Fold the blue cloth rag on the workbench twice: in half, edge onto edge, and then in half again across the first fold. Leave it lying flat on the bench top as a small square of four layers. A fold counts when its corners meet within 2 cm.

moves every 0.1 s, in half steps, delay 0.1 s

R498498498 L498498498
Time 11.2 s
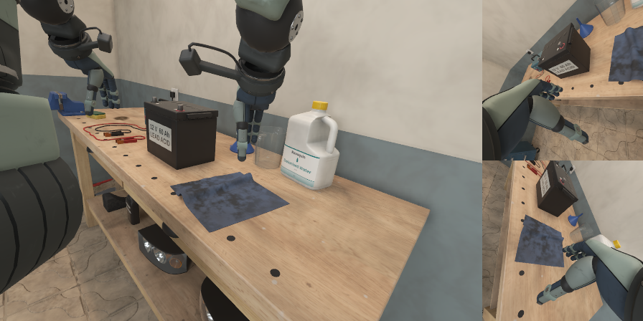C521 R505530345501600500501500600080t513490603i518589604m503590605r489590602e452454296 L428526377500600499499499400081t513510603i518411604m503411605r489410602e372463314

Lm500501500
Li498500500m500516499r500509501
Li496500500m500537488r500536496
Li496500500m501548468r502554473
Li497500500m502537463r502545457
Lm502517472r502522461
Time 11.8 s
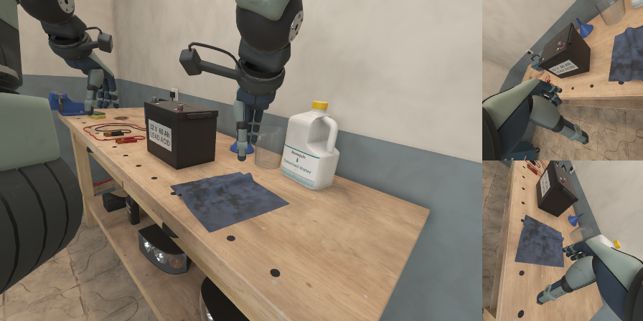C521 R504530345501600500501500600080t513490603i518589604m503590605r489590602e452454296 L428526378500600499499499400069t513510603i514411604m504446594r489445598e373463314

Lm501504487
Lm500501494r500501493
Lm500500496r500500496
Re499502510 Lr500499497
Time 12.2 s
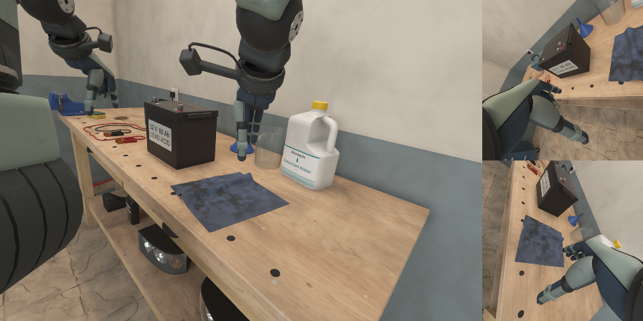C521 R504530345501600500501500600080t513490603i518589604m503590605r489590602e452454296 L428526377500600499499499400061t513511603i513411604m505463565r491467559e373463314

Re495506525
Re494510535
R495502507t500502501i500499501m500499500r500499500e491514541 L496502499502504500500t500497501i500503501
R488508520500504500500t500507502i500496501m500498500e487516542 L494504497504512501500t500493501i500506501
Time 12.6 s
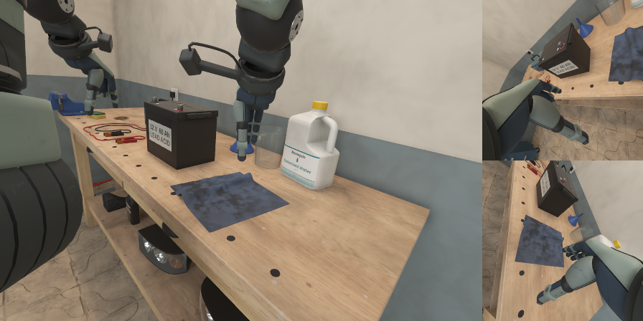C521 R504530345501600500501500600080t513490603i518589604m503590605r489590602e451455300 L428526377500600499499499400061t513511603i513411604m505463563r491466556e373463314

R481518541500508500500t500502500i500499500m500499500e481518543 L492506497506524503500t500490501i500509501
R472526562502510500500t500499500e476522547 L490506497509536505500t500494500
R466532579502512500500 L486510500509542507500t500495500i500506500
R463538587500514500500 L484512500511548507500i500502500
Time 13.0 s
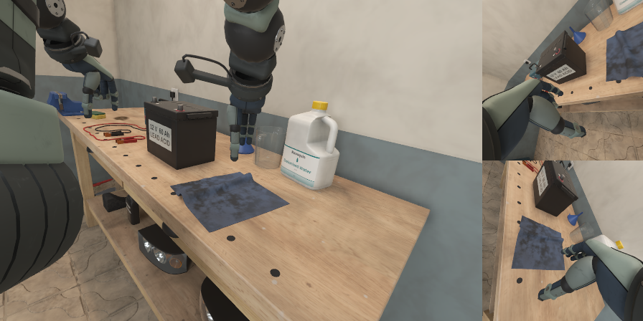C521 R501533354501600500505500600080t513493604i518584606m503588605r489589602e447459309 L427527377497600504483503402048t513502604i513420605m505463563r491466556e367462315

R463540591500514500500e472528538 L486512500511550507500t500492501i500508501m500500499r500500499
R461540594500514500500e486516520 L486512498511550509500t500498500i500502500
R463538591502518498500e492510513 L486512498511552509500t500497500i500504500
R463538591502524498500e492512517 L485512496513554508500t500490500i500510500m500500498r500500498
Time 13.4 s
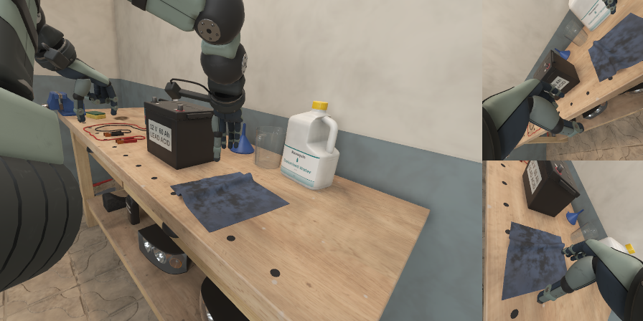C521 R493542373500600500515500599080t512491604i518584606m503588605r489589602e442464317 L424530378495599513450508414039t513496605i513426606m505463562r491466555e356462317

R461538594502530498500e493518523 L482514498513556508500t499500500i500499500m500500501r500500501
R461538594502536500500e498522531 L482514500513558508500t500502500m500500501
R463540593502540500500e503526538 L482514500513560510500r500500501
R465542589502544498500e508532545 L482514498513564510500i499497500
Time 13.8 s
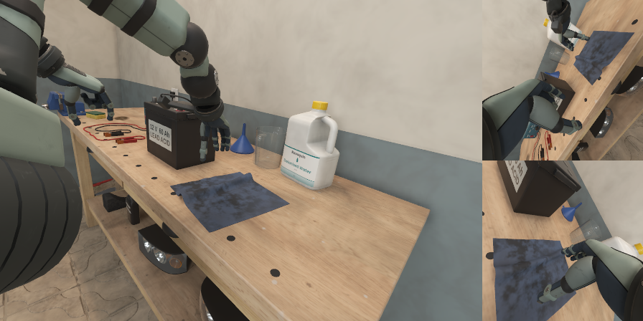C521 R487549391501600500532499595080t512491604i518584606m503588605r489589602e441468321 L421533378496597522423511438034t513493605i513429606m505463562r491466555e344464320

R471550574502536498500e516536548 L484516498515564510500
R478560551504522500500e526538547 L482516500515562510500
R489560528e529532541 L484514500513554508500
R497548508502502500500e522524530 L488510500509540507500
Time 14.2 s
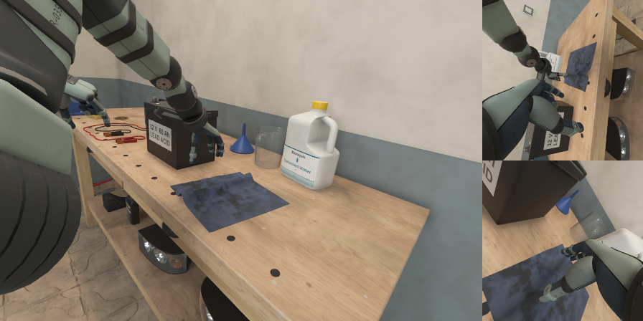C521 R479561409501600501557498582080t512491604i518584606m503588605r489589602e444474330 L417537379503594534402509485040t513497605i512424606m505463562r491466555e335469324

R502530500e512516519 L494504497505526505500
R501514496 L498502496
hold
hold
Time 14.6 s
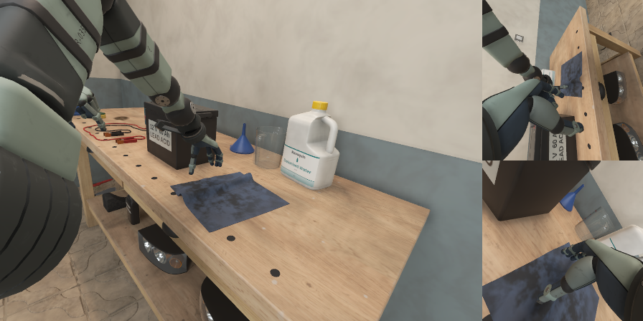C521 R479569411501600502558498582080t512491604i518584606m503588605r489589602e447477334 L416538379507593537400505506040t513497605i512424606m505463562r491466555e332471326

hold
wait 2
R500496496 L500498496
hold
hold
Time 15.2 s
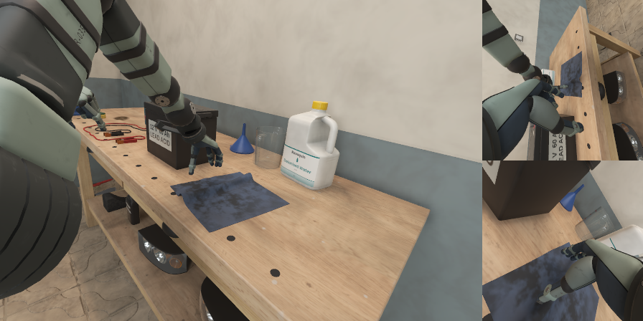C521 R479568411501600502557498582080t512491604i518584606m503588605r489589602e447477334 L416538379507593537400505505040t513497605i512424606m505463562r491466555e333471326

hold
hold
R500508498
R498522500
R496536500498502500500
